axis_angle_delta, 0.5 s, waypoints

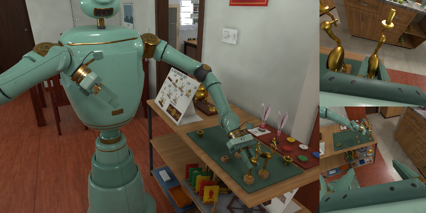R 409 -107 416, 38 62 -69, 92 -35 20, 110. L 663 364 107, 82 -14 -55, -17 -99 0, 22. Base. Camera 1111 -369 720, -77 49 -41, 54 84 -1

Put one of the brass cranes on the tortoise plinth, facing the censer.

right position: 0.0 0.0 0.0; rotation: 0.10 0.99 0.05 0.1
left position: 0.1 0.0 2.4; rotation: -0.44 -0.90 -0.06 0.4; gripper: 0.0
base: 0.0 0.0 0.0
